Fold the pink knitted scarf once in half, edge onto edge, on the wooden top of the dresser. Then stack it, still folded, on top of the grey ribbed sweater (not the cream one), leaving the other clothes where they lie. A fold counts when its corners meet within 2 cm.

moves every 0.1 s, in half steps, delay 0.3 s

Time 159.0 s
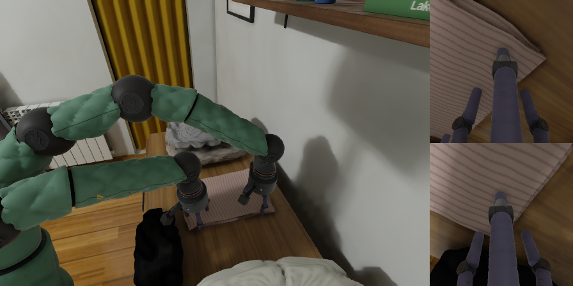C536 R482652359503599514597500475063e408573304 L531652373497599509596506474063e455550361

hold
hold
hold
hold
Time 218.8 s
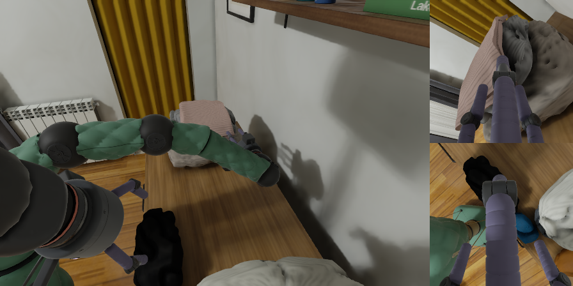C536 R462582305510588546599486505102e374509250 L516623431467506594582550526044e461574363

L492496512
L495496506
hold
hold
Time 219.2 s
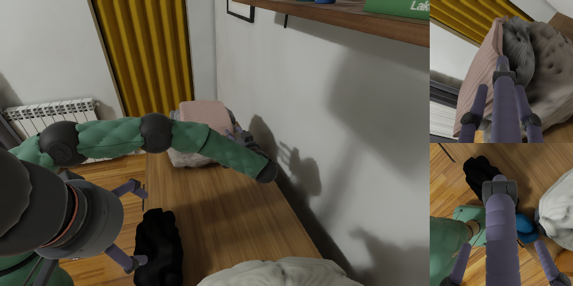C536 R462582305510588546599486505102e374509250 L515623434467506594582550526044e461574365

L494496503
L492496506500500500491
L490496508
L492496506
hold
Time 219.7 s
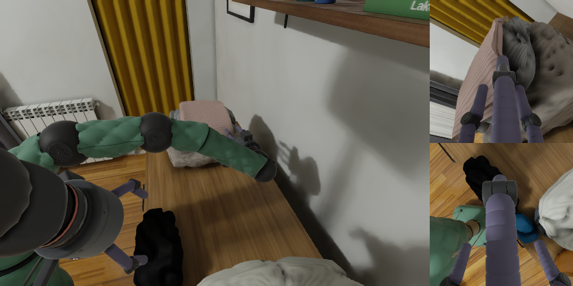C536 R462582305510588546599486505102e374509250 L515624435467506594582550526044e460574365

hold
L496496502501500499490
L494496500501500499490
L494496500501500499495
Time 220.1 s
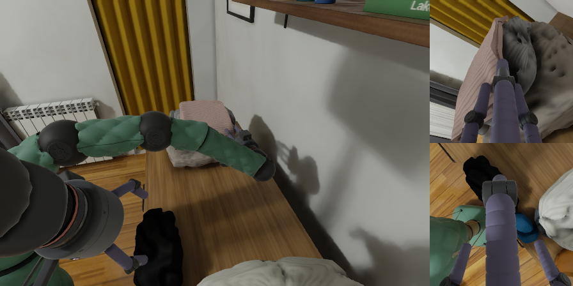C536 R462582304510588546599486505102e374509250 L514624436467506594582551526035e460573366

hold
hold
hold
L496494502
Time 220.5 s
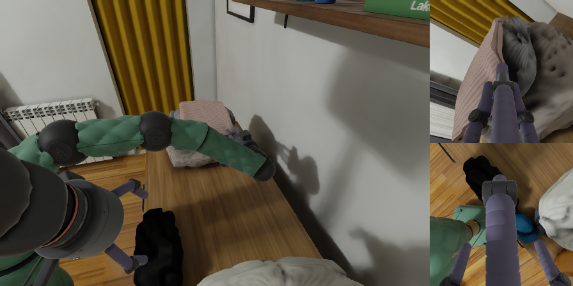C536 R462582305510588546599486505102e374509250 L514624436467506594583550526025e460573366

hold
L494494500500500500490
L494496500501500501490
L494498500501500501492
L494500500500500500494
